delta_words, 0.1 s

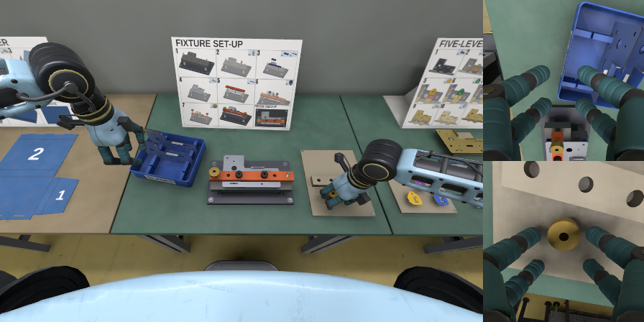R 287 564 214, 0 100 0, 97 0 25, 41, tips 18 -28 131, 19 29 131, -19 28 131, -19 -28 131. L -271 404 271, 0 100 1, 0 -1 100, 25, tips 19 20 131, 19 -20 131, -19 -20 131, -19 21 131. Base. Head 0 58. Camera 582, 0 85 53, 100 0 0

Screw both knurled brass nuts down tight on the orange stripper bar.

R right 0 tipaway 0 close 5t500506500i500494500m500494500r500505500 L right 4 ccw 2 open 2t500502500i500497500m500498500r500502500 B500500500
